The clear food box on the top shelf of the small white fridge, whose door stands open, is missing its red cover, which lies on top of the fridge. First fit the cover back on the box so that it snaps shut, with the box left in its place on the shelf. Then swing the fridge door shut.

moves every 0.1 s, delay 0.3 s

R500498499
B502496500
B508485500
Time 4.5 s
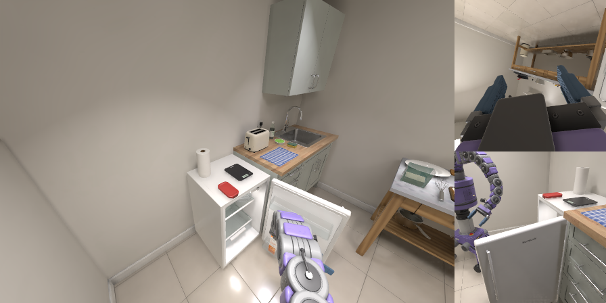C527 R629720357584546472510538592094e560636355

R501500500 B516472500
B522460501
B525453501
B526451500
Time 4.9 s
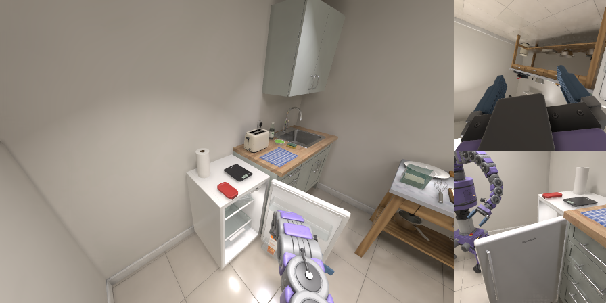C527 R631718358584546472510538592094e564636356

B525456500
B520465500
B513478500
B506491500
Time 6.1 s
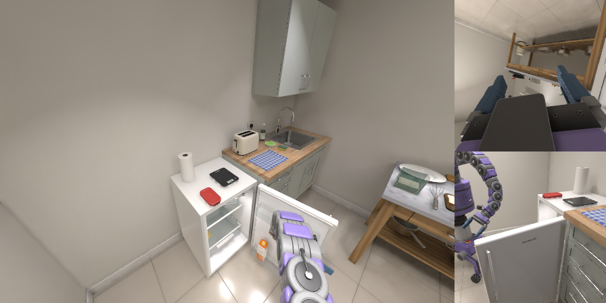C527 R629719357584546472510538592094e560636355

R491501517510499502500
R488502525515499503500
R483502532519498504500
R478501538523498506500
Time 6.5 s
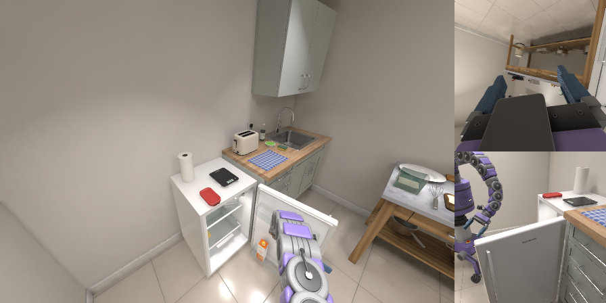C527 R627720362583550477509530595094e558635356

R472501544526499509500
R466500549527500512500
R458498552529500515500
R450495553530500518500
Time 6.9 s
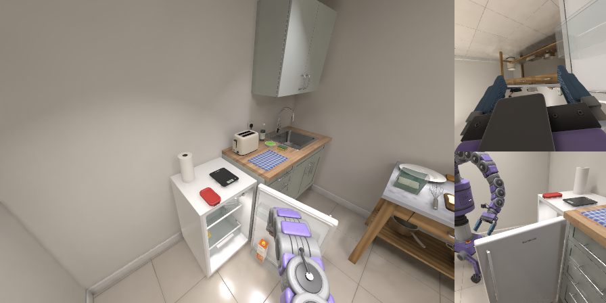C527 R617721379579561497506498600094e554630356

R443491553529501521500
R436487552528502524500
R429484549526503527500
R425481543523503530500
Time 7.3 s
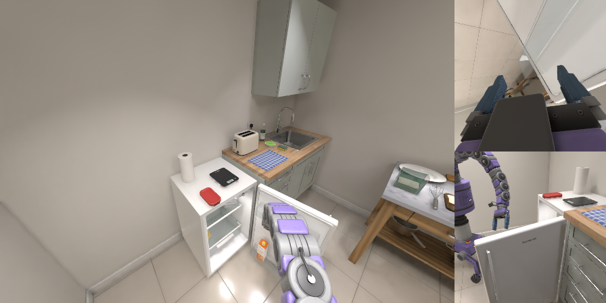C527 R600720399565573522511462592094e550624356

R420476538521502532500
R419473530517502533500
R419472522512502534500
R420470515509501533500
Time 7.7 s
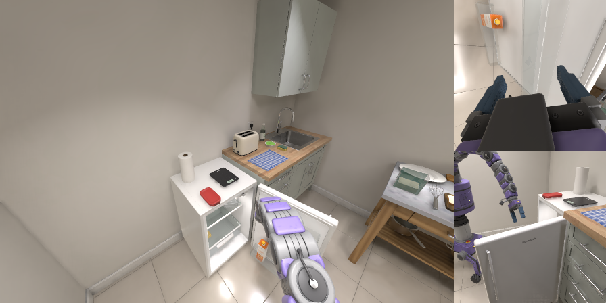C527 R564712421531580551540440570094e539613354

R423469508506501532500
R427470500502500530500
R433474493498499527500
R437474488495499526500
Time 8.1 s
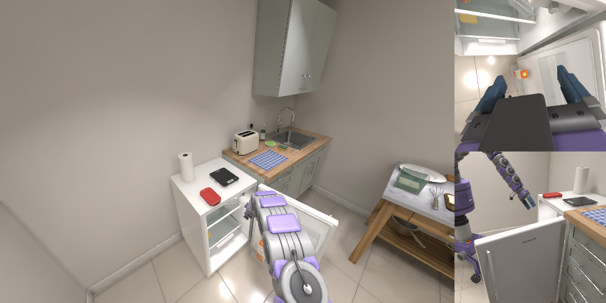C527 R530699430494578563567456560094e535604352

R447476487495499522500
R460480489496499518500
R470484490497499514500
R478488491497498510500
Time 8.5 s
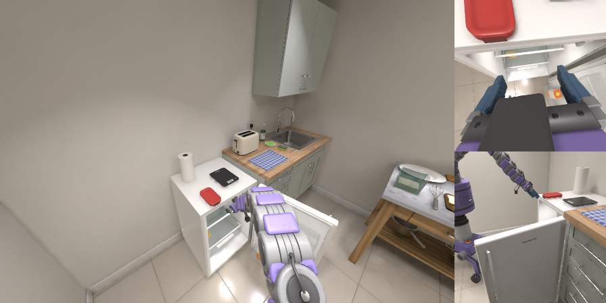C527 R507690427470574560577482561094e530598351

R488493494498499506500
R497497497
hold
hold
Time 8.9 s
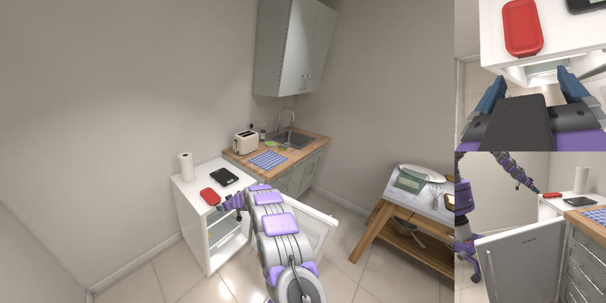C527 R494684424456570556579499562094e528595349

hold
hold
R501497498
R501497497
hold
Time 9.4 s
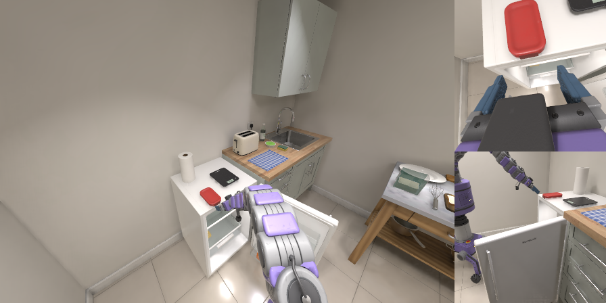C527 R494684424456570556578500562094e528595349

hold
R495510509500499500500
R489521518500498501500
R485526521500498501500
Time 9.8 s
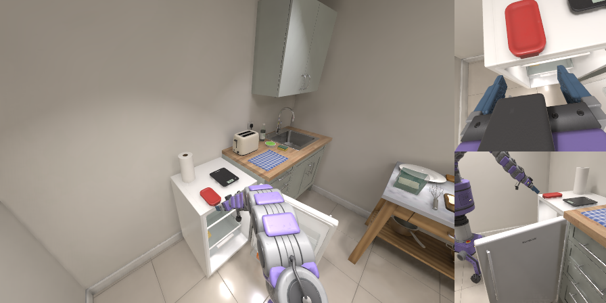C527 R494683423456570556578500562094e528594348

R484521519501498500500
R486513515
R489507511
R492502509
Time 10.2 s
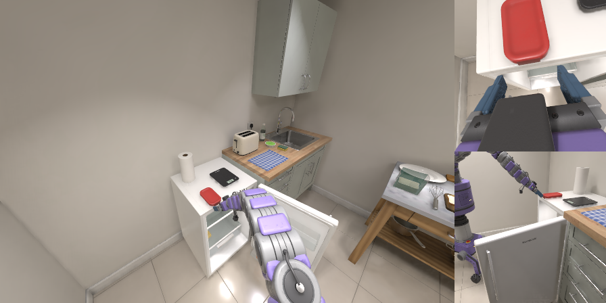C527 R489693431454570554577501564094e526604354

R493501508
R496500504
hold
hold
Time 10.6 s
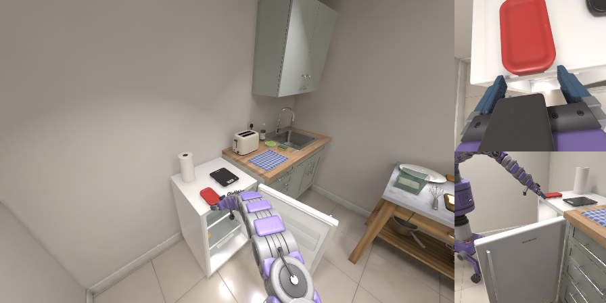C527 R484697436454570554576500565094e523612357

hold
R501499499500500501460
R501498499500500501460
R501498499500500500460
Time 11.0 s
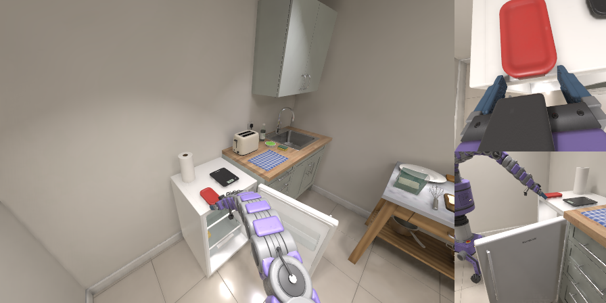C527 R483697437454570555576500565094e523613358

R501498498501500500460
R501498498501500500460
R501499498500500500460
R500499499500500500490
